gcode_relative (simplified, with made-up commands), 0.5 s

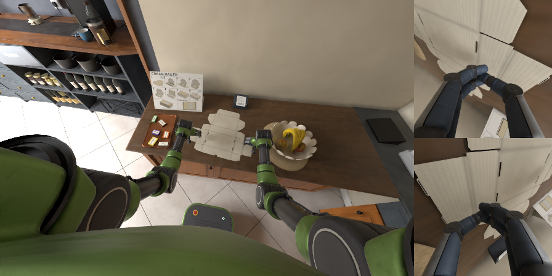R 630 -175 51, 32 49 -81, 6 85 53, 0, tips 0 3 141, 12 1 144, -12 1 144. L 635 169 51, 34 -51 -79, 7 85 -52, 0, tips 0 -2 141, 12 0 144, -12 0 144. Base. Camera 102 12 939, 50 9 -86, 18 -98 0

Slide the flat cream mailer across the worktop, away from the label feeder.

T1 G91 G1 X48.8 Y-31.9 Z-27.0 A-1.4 B-8.0 C-7.1 S0.0
T2 G91 G1 X80.1 Y15.7 Z-11.8 A2.3 B-16.5 C6.6 S0.0
